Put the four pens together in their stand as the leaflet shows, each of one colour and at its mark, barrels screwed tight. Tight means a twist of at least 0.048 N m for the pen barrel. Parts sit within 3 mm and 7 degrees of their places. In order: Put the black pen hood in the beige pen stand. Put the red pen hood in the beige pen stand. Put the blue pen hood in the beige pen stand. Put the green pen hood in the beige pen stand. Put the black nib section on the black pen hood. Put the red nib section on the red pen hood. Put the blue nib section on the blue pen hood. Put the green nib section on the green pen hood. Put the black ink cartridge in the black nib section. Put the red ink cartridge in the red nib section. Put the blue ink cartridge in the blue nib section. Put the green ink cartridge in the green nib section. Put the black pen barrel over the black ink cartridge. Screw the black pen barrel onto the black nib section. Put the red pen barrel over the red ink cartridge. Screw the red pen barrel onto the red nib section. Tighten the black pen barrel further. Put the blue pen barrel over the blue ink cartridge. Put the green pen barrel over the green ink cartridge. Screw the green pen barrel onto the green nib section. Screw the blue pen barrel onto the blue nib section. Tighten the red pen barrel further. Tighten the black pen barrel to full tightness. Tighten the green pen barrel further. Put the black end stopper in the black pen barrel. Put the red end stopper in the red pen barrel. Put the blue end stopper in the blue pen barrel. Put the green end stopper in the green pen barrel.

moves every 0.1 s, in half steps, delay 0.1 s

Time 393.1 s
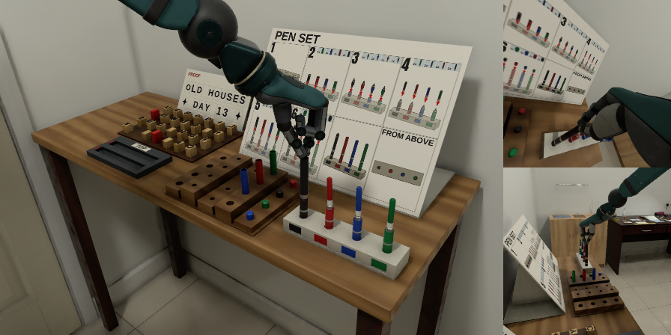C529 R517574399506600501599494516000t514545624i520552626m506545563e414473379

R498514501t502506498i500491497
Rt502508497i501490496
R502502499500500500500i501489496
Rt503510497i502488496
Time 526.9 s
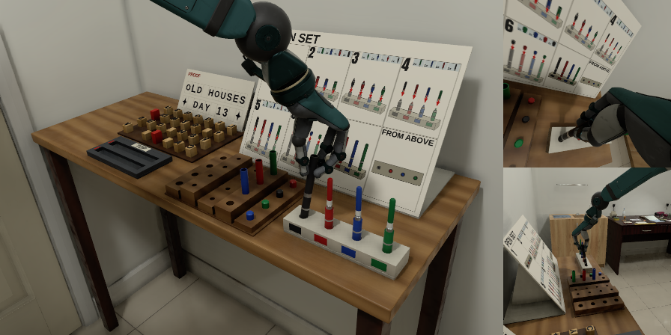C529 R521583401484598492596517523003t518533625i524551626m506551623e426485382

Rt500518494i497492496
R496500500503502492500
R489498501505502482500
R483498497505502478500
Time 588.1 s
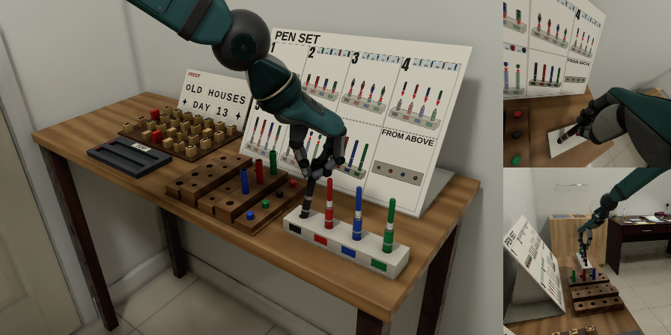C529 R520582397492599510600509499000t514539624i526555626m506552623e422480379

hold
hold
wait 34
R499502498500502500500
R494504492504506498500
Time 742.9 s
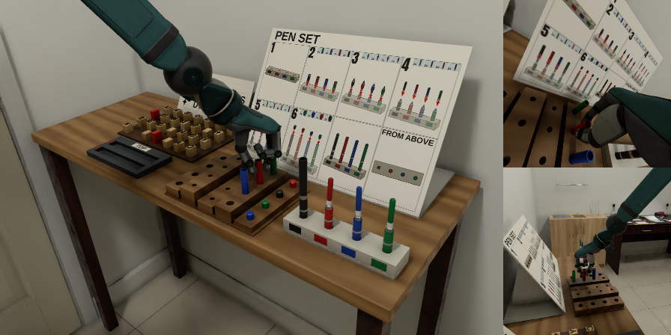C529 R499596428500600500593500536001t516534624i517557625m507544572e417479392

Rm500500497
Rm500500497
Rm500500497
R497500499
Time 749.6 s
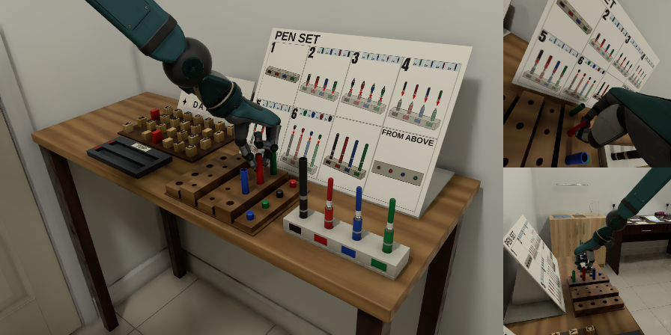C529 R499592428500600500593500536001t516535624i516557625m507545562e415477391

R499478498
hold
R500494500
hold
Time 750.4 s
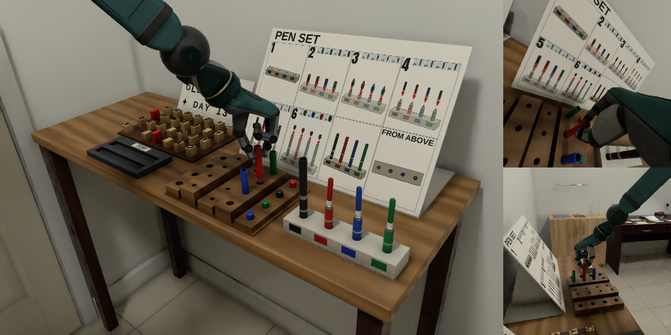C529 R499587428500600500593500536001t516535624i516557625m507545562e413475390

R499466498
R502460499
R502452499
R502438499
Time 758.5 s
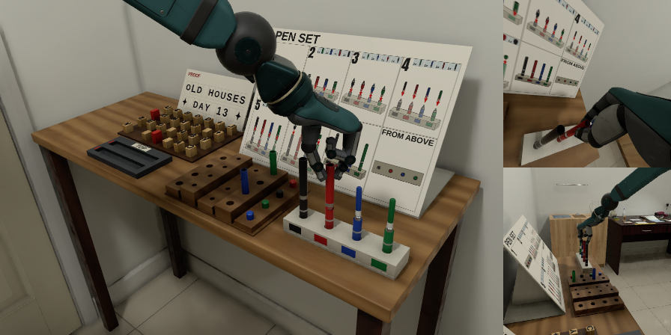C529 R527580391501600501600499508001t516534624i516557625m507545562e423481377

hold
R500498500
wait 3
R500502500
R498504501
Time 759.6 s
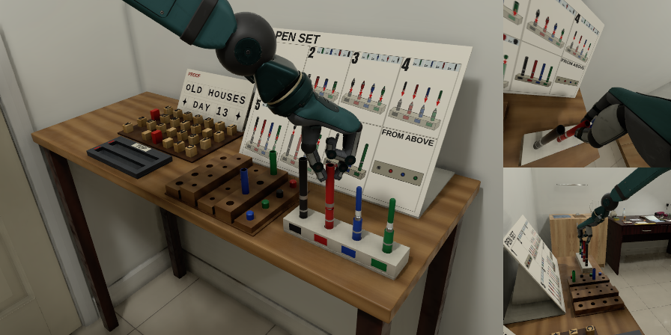C529 R527580391501600501600499508001t516534624i516557625m507545562e423481377

Rt500503499i500497499
Rt500499500i500501500
R500500500t500497500i499503500
Rt500495500i499505500
Rt500492500i500509500m500499505
Rt500495500i500507500m500499504
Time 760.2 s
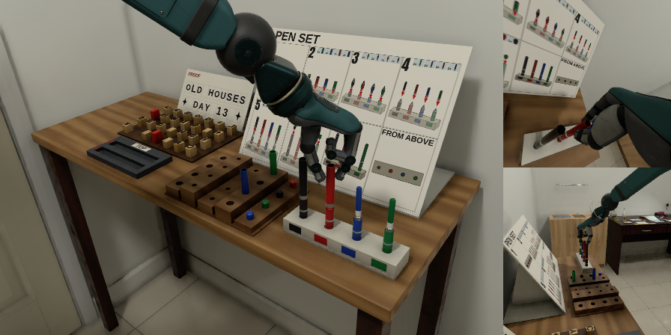C529 R527580391501600501600499508008t516530624i515561625m507545563e423481377

Rm500499508
Rt499500500
Rm499501504
Rt499499500i499501500m499500502
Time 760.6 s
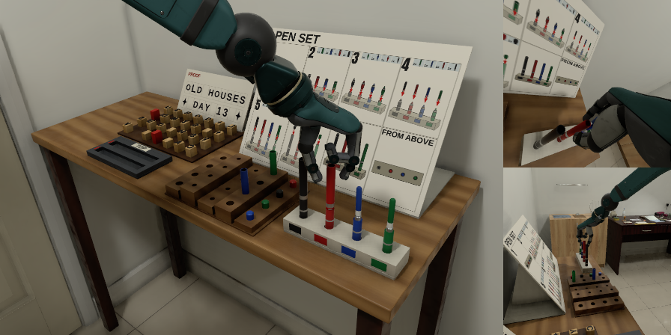C529 R527580391501600501600499508014t515526624i516567625m506544571e423481377

R500496500m500500502
R500490500i500501500m500500502
R498484501m500500502
R498480501
R501476502
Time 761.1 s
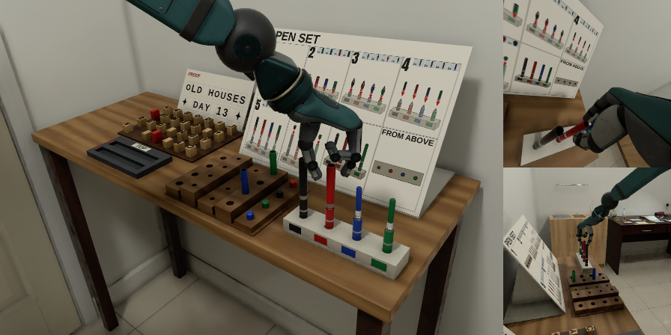C529 R526578391501600501600499508016t515525624i515569625m506543574e422480377

R501474502
R501476502
R500478500
R500486500
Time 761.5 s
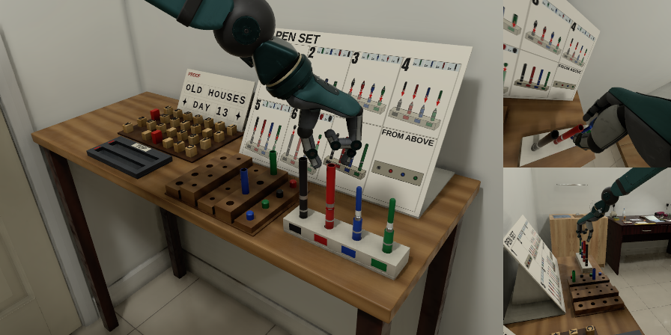C529 R526573391501600501600499508016t515525624i515569625m506543574e420479377

R500492500
R500496500
hold
hold
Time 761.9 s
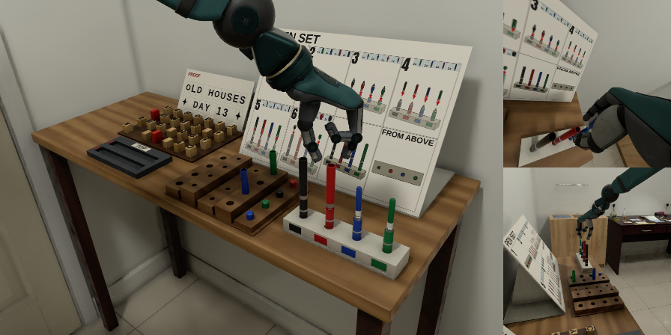C529 R527571391501600501600499508016t515525624i515569625m506543574e420478377

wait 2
Rt504502501i499504500m500500501
Rt528515498i500522499m499500514
Rt547534485i501549491m498529546
Rt546551468i506559479m497582544
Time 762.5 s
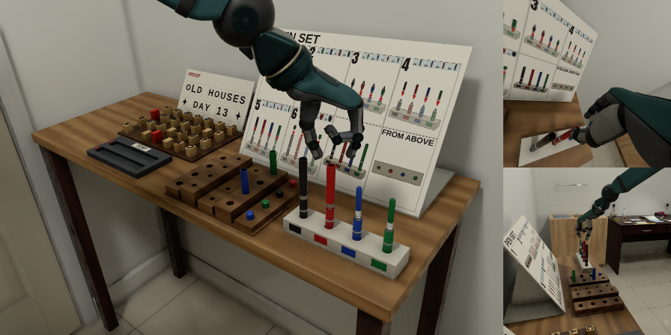C529 R526571391501600501600499508015t533533624i515583626m506542584e419478377

Rt520558457i509547476m499601513
Rt495547464i509525482m500575485
Rt487528478i506511490
Rt491510493i502501500m501507494
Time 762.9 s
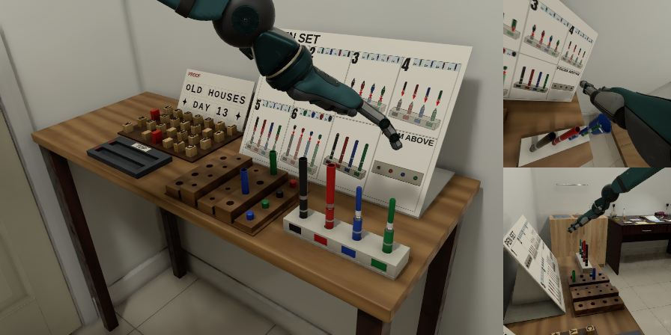C529 R527571391501600501600499508030t565597578i524639601m504644611e420478377

Rt497494505i495479517m500479513
Rt494479513i491446529m500431514
Rt483465512i492420521m501404481
Rt471456502i497435508m502425454
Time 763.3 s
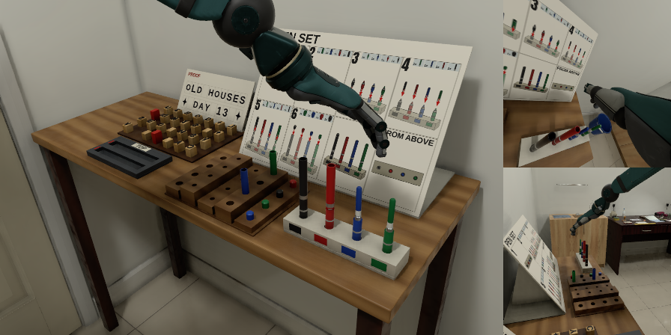C529 R526571391501600501600499508000t551583587i516590628m504576620e420478377

Rt472463494i501463498m502467456
Ri501487498m501494479
Rt490489497i500495499m500499493
Rt496497498m500500497
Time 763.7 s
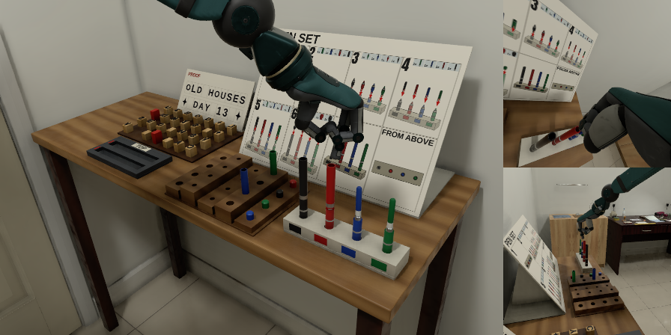C529 R526571391501600501600499508000t524548582i517554626m506544576e419478377

R502500499500500509500t498498499i500497499
R506502499498500523500i500496499
R508504498497500535500t499498499
R506504499495498536500
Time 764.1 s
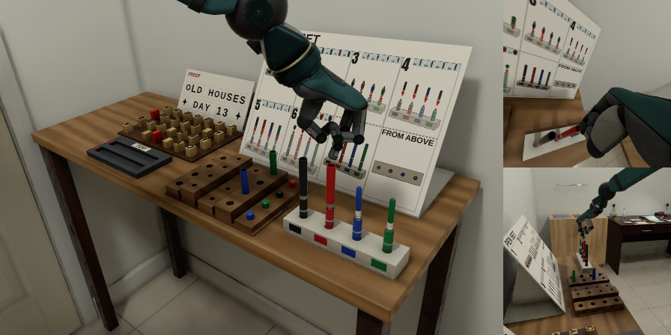C529 R527571391487599500599513508000t522545581i517549625m506544574e424482377

R504504500496498533500
R504504500497498530500
R504504500496500529500
R504504500497500526500
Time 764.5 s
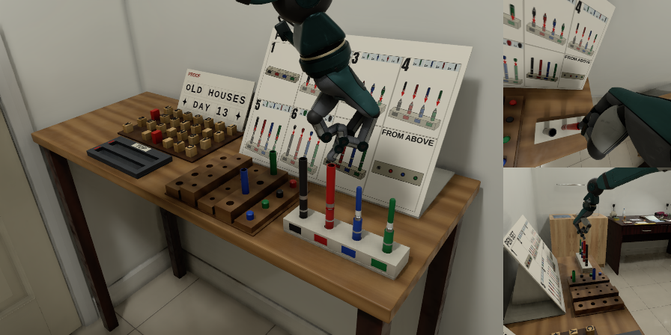C529 R527572391468595497594532509000t521544580i517548625m506544574e430490378

R503504501498500519500
hold
hold
hold
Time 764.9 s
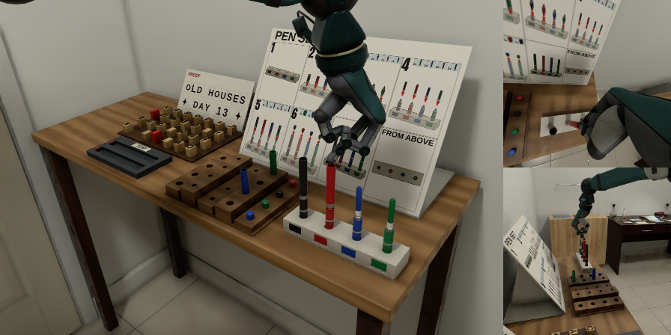C529 R527572391458591496590542508000t521544580i517548625m506544574e436499378

hold
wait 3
R502504499
R502508499
R502508499
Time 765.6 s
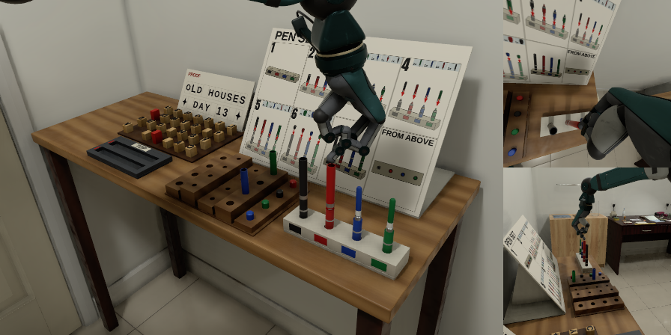C529 R527573391458591496590542508000t521544580i517548625m506544574e436499378

R500506500
R500506500
R499506498
R499506498
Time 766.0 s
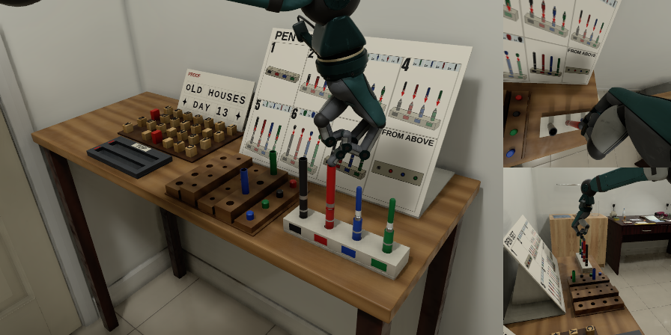C529 R527574391458591496590542508000t521544580i517548625m506544574e436500378

R499506498
R500506500
R500506500
R500506500i499504501
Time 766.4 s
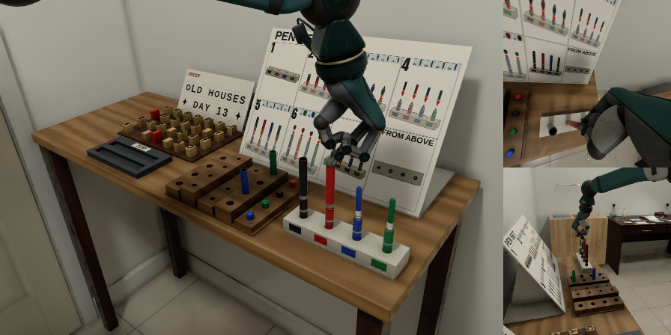C529 R527575391458591496590542508000t521544580i518545624m506544574e436500378

hold
Ri499504502
hold
hold
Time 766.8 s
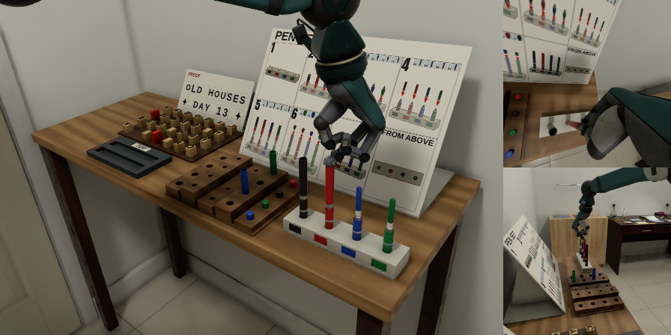C529 R527575391458591496590542508000t521544580i518544623m506544574e436500378

Ri499506502
hold
Ri499507502
Ri499508502
hold
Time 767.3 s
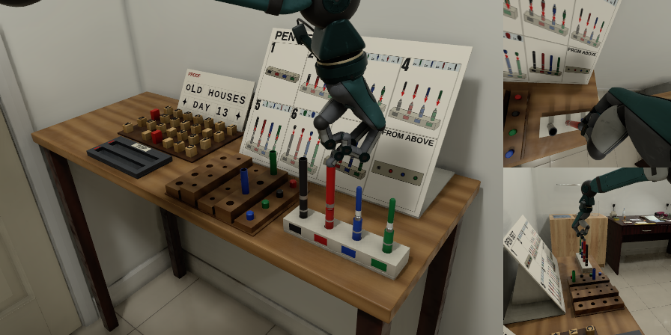C529 R527575391458591496590542508000t521544580i518545624m506544574e436500378

hold
R497506499
R493508499i498508502
R488508499
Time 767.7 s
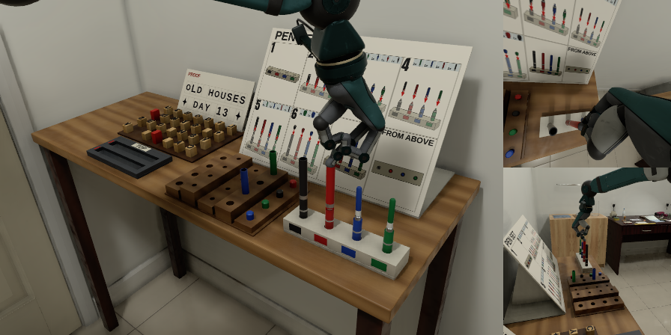C529 R527575391458591496590542508000t521544580i518545624m506544574e436500378

R486510498
R487512495i498509503
R485512492
R485514492
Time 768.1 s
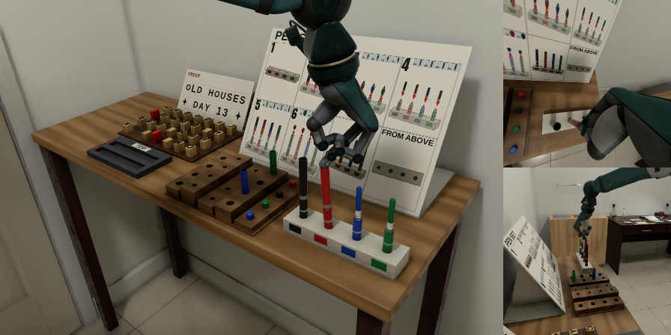C529 R524575390459591496591542508000t521543580i518545623m506544574e434496378

R485514492i498511503
R488516493i498511503
R489516492i498511503
hold
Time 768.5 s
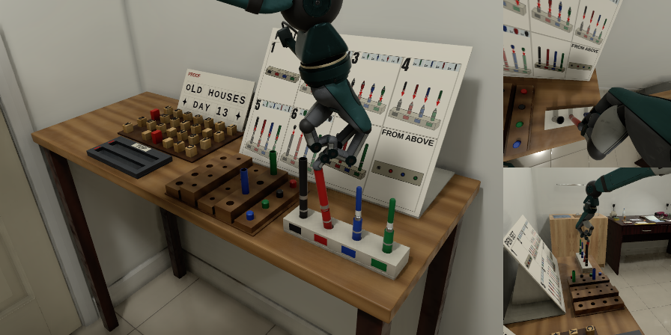C529 R522575389459591496591541508000t521543580i518545623m506544574e433494377

hold
Ri498512503
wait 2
Ri497513504
hold
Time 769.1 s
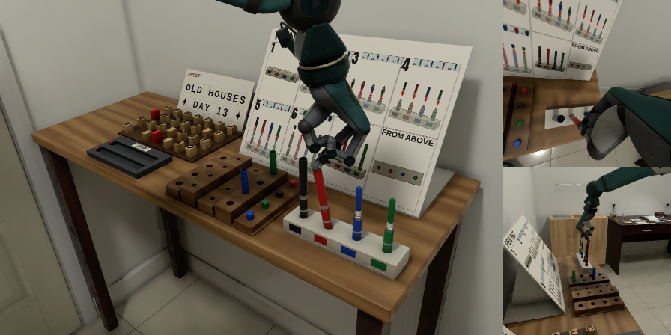C529 R522575389459591496591541508000t521543580i518545624m506544574e432493377

Ri497514504
Ri497515504
hold
R498516496501502502500i497516504
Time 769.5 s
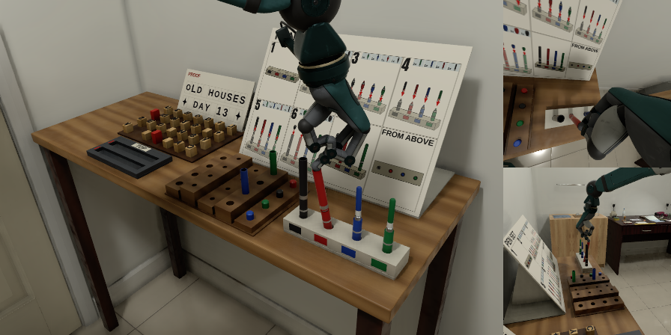C529 R522575389459591496591541508000t521544580i518545624m506544574e432493377

R496516495500502500500i497515504
R493516495i497516504
R493516495500500500500i497517504
R494516496
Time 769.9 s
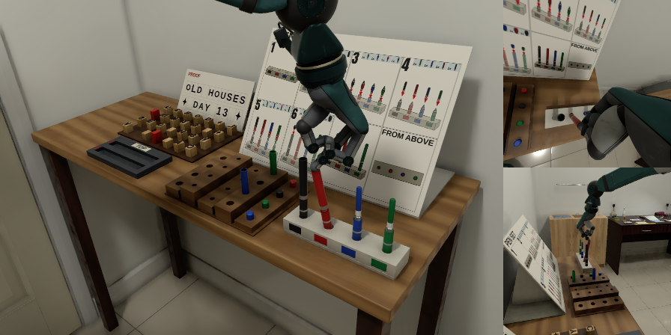C529 R521575389460592497591540508000t521544580i518546624m506544574e431491377

Ri497517504
Ri497517504
hold
Ri497518504
Ri497517504
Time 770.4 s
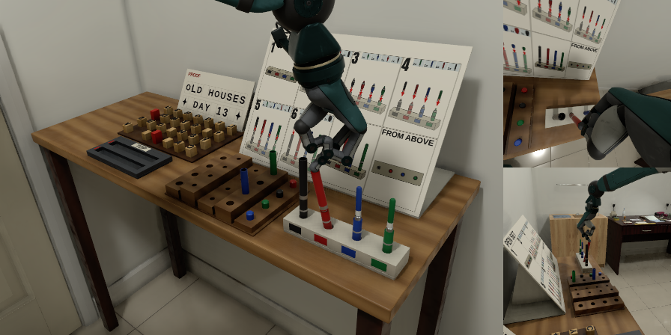C529 R521575389460592497591540508000t521544580i517547624m506544574e431491377

R498518496
Ri497517504
Ri497516504
R498518496501502502500i497517504
R497518495504516503500
R498518492506530504500
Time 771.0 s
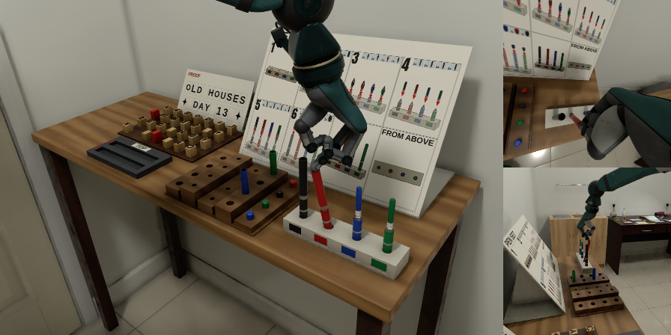C529 R521575389461592498592539506000t521544580i517547624m506544574e431490377

R497518490508538503500
R497518490508538503500
R496518493508538503500
R496518493509540505500
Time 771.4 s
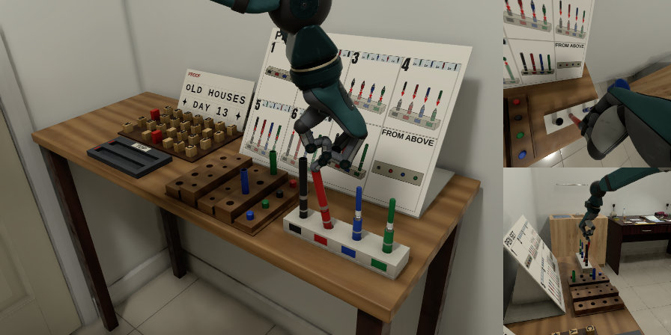C529 R521575388461591511591540488000t521544580i517547624m506544574e430490376

R495518494509540505500
R495518494508540503500
R495518494508540503500
R495518494508540503500
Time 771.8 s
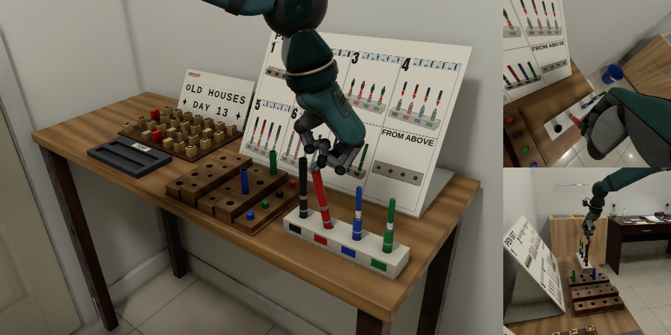C529 R520575388467590529583542463000t521544580i517547624m506544574e428487375

R496518495508540503500
R496518495508540503500
R496518495508540503500
R496518495508540503500i497517503
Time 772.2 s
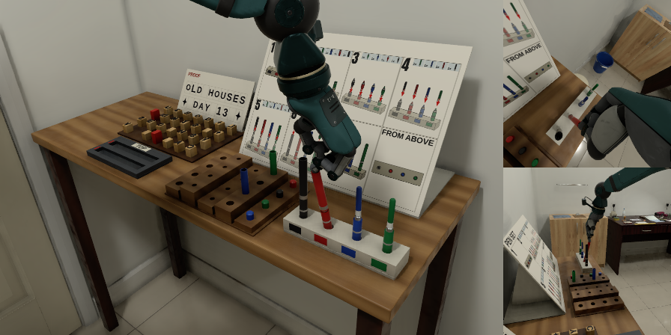C529 R520575388475588542572545447000t521544580i517547624m506544574e427486374

R494518496508538503500
R494518496508538503500i496519504
R495516498510540502500i497516505
R496514497510540502500
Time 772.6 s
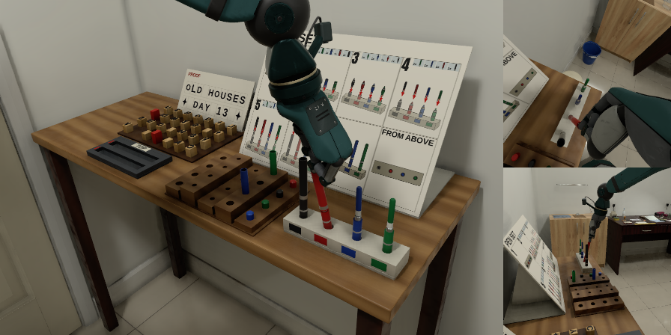C529 R520576388488584552555550433000t521544580i518546622m506544574e426484374

R496516500510540502500i497516505
R496514500508536503500i496518505
R497514499505524502500i497513504
Ri497516505
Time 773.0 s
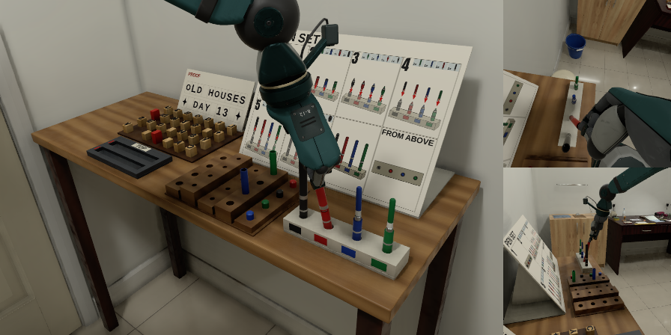C529 R519576388503581559535554424000t521544580i518545622m506544574e424482374

Ri498510504
Ri498509504
Ri498508504
Ri498511504
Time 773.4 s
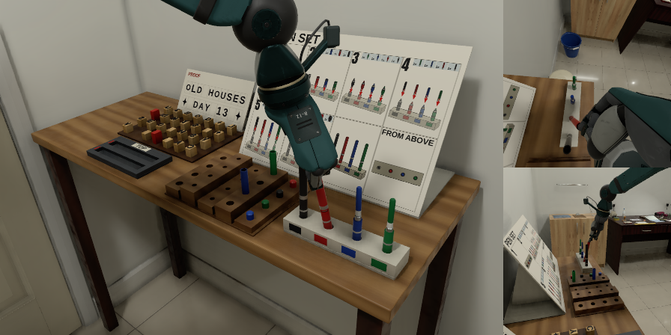C529 R520576388506580560532555423000t521544580i518543621m506544574e424482374

Ri498509504
Ri498508503
hold
R505504502i498507503
R511500504
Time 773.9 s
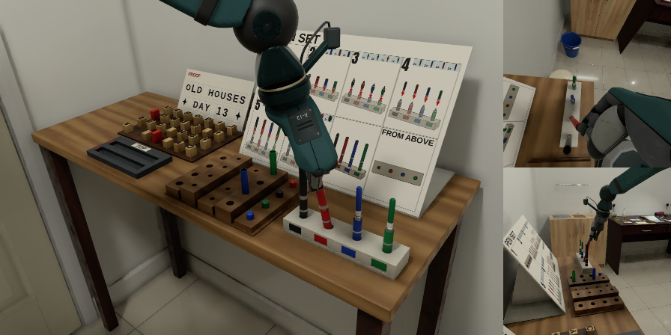C529 R520577388505580560531555423000t521544580i519541621m506544574e424482374

R516500506
R520500504i499505502
R520498504i499504502
R518498505
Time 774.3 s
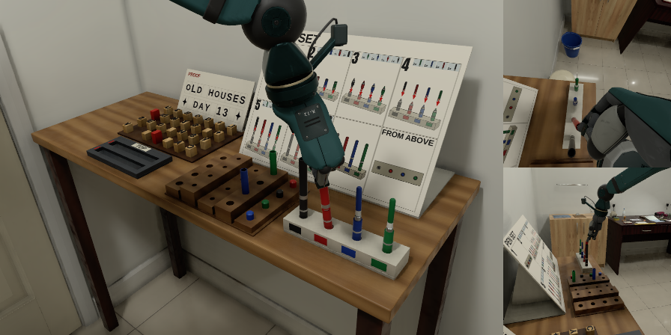C529 R523576389505580560531555423000t521544580i518542621m506544574e426485374

R516498506500498500500
R513500505i500501501
R505500502
R500496500
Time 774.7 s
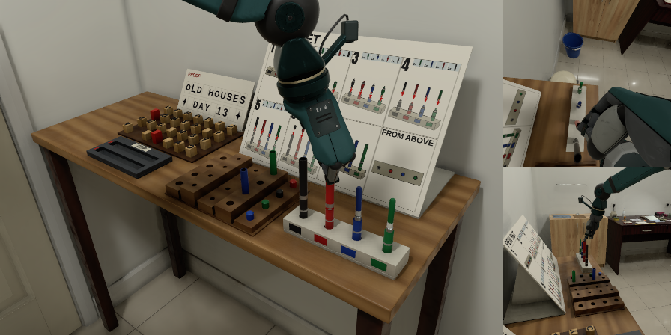C529 R526575389504580560532555423000t521544580i518542622m506544574e428487375

R500492500i500501500
R500488500i499502501
R501482502498492501500i499503501
R500474504496484500500i499503501
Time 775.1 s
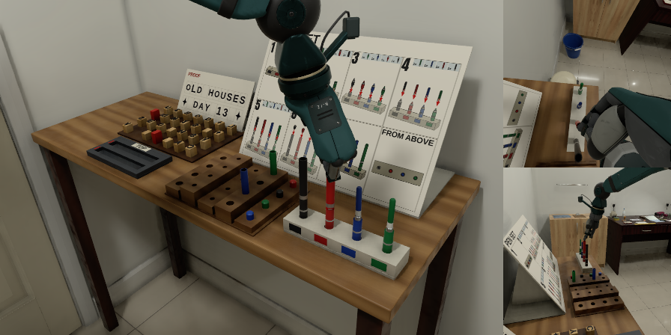C529 R526574390505580560532555423000t521544580i518543623m506544574e427486375

R502468504496476500500i500502501
R502464504493470499500i499504502
R503464501491466500500t500501500i500502501
R505468502491464500500i500502500
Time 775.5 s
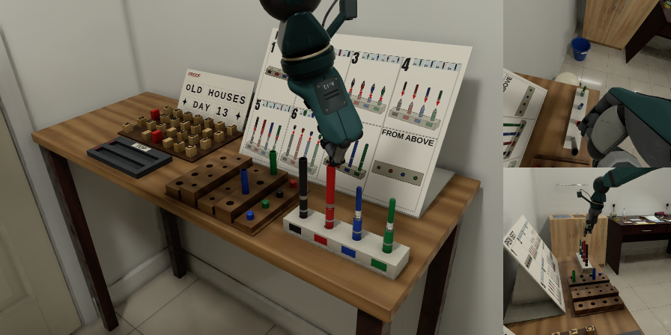C529 R525567390494583556546552428000t521544580i517547624m506544574e427485375

R505474502491464500500
R504482503493468499500
R501490502496480500500i500498500
hold
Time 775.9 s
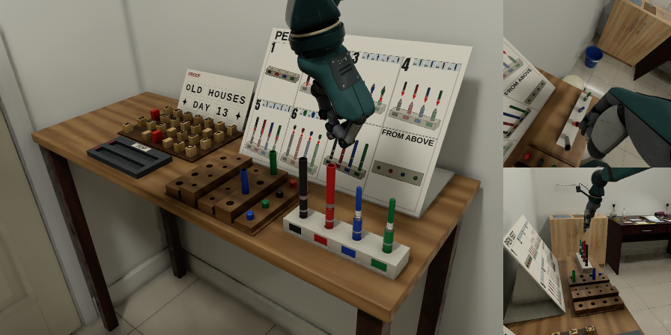C529 R526562390482585549561548437000t521544580i518548624m506544574e428486375

hold
Ri500502501
R500500500t506506503i498517504m500500505
Rt520520508i497550502m499511532
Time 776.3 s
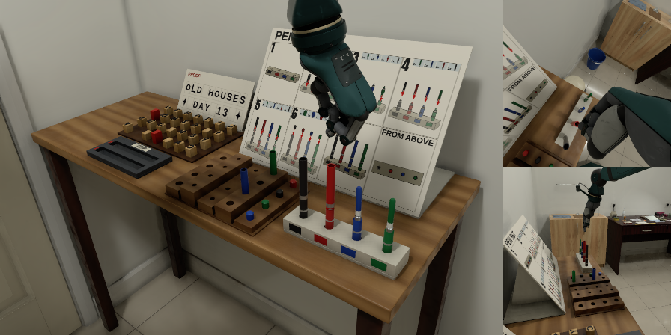C529 R526562390481586548563548439000t521544581i518548624m506543574e428487375

Rt530534506i503576487m497554551
Rt529542497i507575473m498597528
Rt516542484i507551471m500596493
Rt505528483i508522482
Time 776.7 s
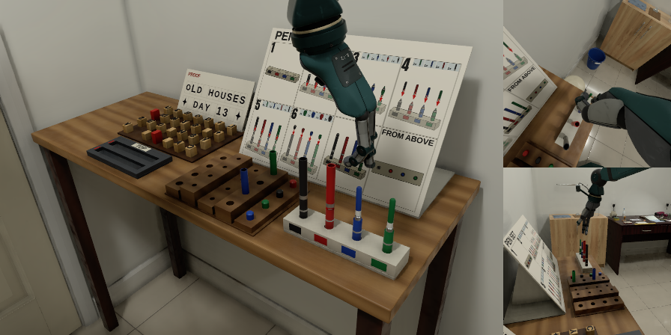C529 R526562390481586548563548439024t557583587i520627612m503618625e428487375

Rt497513489i505507493m501511492
Rt498500500i504500500m500493505
Rt497491511i503488510m500445521
Rt491484517i503481515m501403494
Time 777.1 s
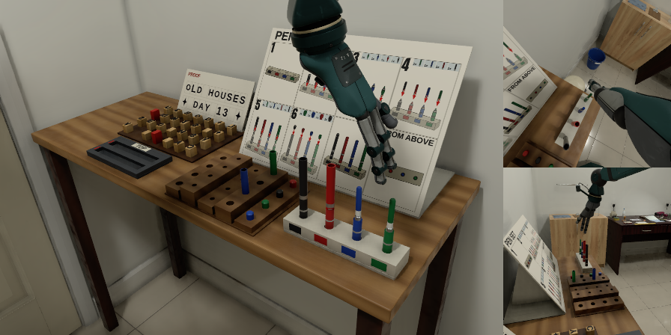C529 R526562390481586548563548439023t557602575i527640602m504642613e428487375

Rt481480517i502476516m501408453
Rt479486511i500481511m497450439
Rt485492504m500490461
Rt493496500
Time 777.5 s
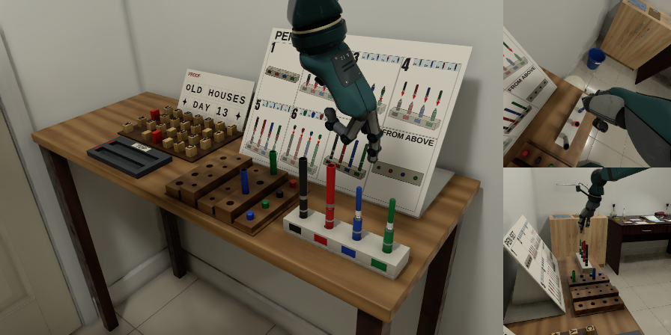C529 R526562390481586548563548439000t536582594i529613620m505540571e428487375

Rt499497501m500500496
R499500498500496500500t500497501m500500498
R496502493496478500500t500498500
R492504484489456501500
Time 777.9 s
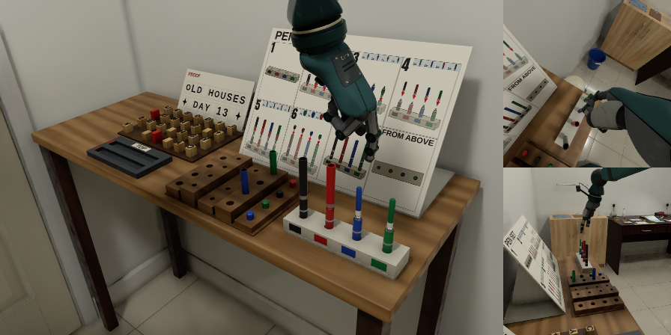C529 R525562389478586545567547442000t533578595i528610621m505540564e428487375

R489504477484430499500
R485504474479410499500
R487502473478400500500
R490504474476398501500
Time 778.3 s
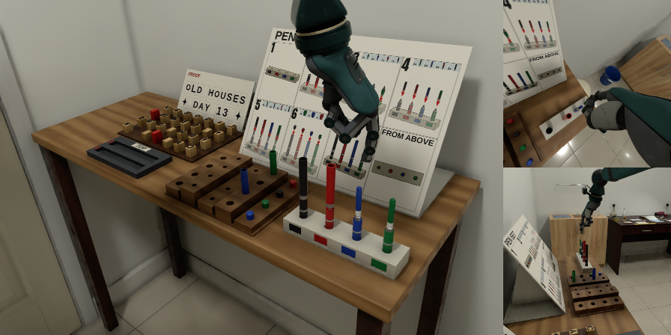C529 R522563384462590519588542476000t533578594i528610621m505540564e429487374

R496504478478398500500
R498504483478396500500
R504502489476394501500
R510500493478392500500
